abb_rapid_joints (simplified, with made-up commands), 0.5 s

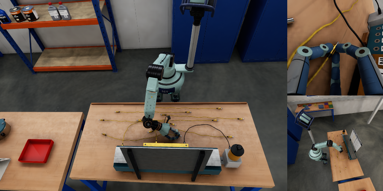R joints 14 49 90 -112 -67 97, 546 69 17, 13 83 -54, 90 14 42, 9, tips 0 -13 145, 8 5 144, -11 8 146. Torso joints 280. Base. Camera 1204 -18 1310, -62 -11 -78, -6 99 -10
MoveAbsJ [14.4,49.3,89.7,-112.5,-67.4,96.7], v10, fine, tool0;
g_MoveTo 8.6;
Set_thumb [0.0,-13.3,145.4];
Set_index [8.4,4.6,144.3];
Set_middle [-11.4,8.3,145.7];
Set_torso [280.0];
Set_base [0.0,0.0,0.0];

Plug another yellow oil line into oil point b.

MoveAbsJ [14.0,46.7,93.4,-114.2,-68.2,94.6], v60, fine, tool0;
g_MoveTo 5.5;
Set_thumb [0.0,-11.1,144.6];
Set_index [9.0,5.4,144.3];
Set_middle [-9.5,5.0,144.7];
Set_base [0.2,0.0,0.0];
